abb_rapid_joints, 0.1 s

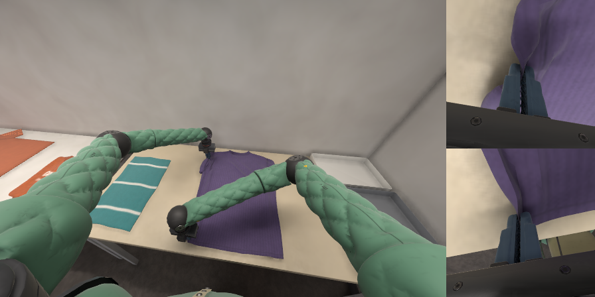R joints 67 3 -113 111 -122 79 -63, 381 213 41, 1 -1 -100, 0 -100 1, 3. L joints 72 32 -98 69 82 -67 39, 915 228 49, 0 -3 -100, -1 -100 3, 4. Torso joints 855. Base. Camera 150 16 822, 75 10 -66, 13 -99 0
T_ROB_R: MoveAbsJ [66.6,2.6,-113.3,111.5,-121.8,78.9,-62.6], vmax, fine, tool0;
T_ROB_R: g_MoveTo 2.7;
T_ROB_L: MoveAbsJ [72.2,31.9,-97.7,68.8,82.3,-67.4,38.8], vmax, fine, tool0;
T_ROB_L: g_MoveTo 3.8;
Set_torso [854.9];
Set_base [0.0,0.0,0.0];

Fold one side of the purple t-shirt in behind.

T_ROB_R: MoveAbsJ [67.0,3.8,-112.8,113.1,-122.2,78.1,-62.5], vmax, fine, tool0;
T_ROB_R: g_MoveTo 2.3;
T_ROB_L: MoveAbsJ [73.3,31.2,-98.6,69.7,80.7,-69.3,41.1], vmax, fine, tool0;
T_ROB_L: g_MoveTo 2.1;
Set_base [0.1,0.0,0.0];
